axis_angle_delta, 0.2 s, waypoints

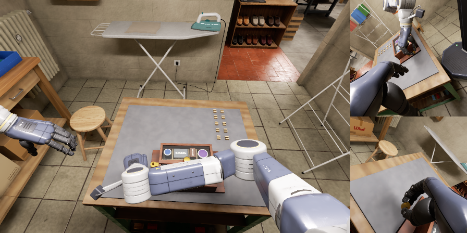R 388 119 88, 5 1 -100, 96 27 5, 10, tips 15 35 124, 24 59 125, 7 61 125, -10 41 57, -22 40 52. L 430 364 211, 0 0 -100, 3 100 0, 96, tips 15 12 123, 21 -106 124, 4 -106 125, -13 -107 122, -28 -104 102. Base. Camera 112 -5 698, 67 -6 -74, -9 -100 0

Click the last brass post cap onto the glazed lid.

right position: 1.2 -1.8 4.1; rotation: -0.02 0.01 -1.00 4.0; gripper: 0.0; thumb: 0.1 1.8 -0.7; index: -0.2 -0.8 -0.3; middle: 0.0 -0.9 -0.4; ring: 0.0 0.0 0.0; little: 0.0 0.1 -0.1
left position: 0.0 0.0 0.0
base: 0.0 0.0 0.0
